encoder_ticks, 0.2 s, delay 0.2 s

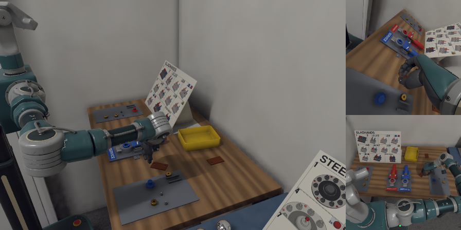R joints 73 94 -79 97 126 -75 -79, 388 -410 955, -1 -1 -100, 25 97 -1, 8, tips 15 36 124, 24 59 125, 6 58 125, -10 42 59, -22 40 54. Torso joints 681. Base. Camera 51 -1087 1530, 49 74 -46, 83 -56 -1
2876,3115,1154,3150,3482,1193,1152,8,15,36,124,24,59,125,6,58,125,-10,42,59,-22,40,54,681,0,0,2048

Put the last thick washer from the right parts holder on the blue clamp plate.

2873,3056,1189,3290,3418,1278,1342,0,15,40,123,23,57,124,6,56,124,-10,42,59,-21,41,54,681,0,0,2048
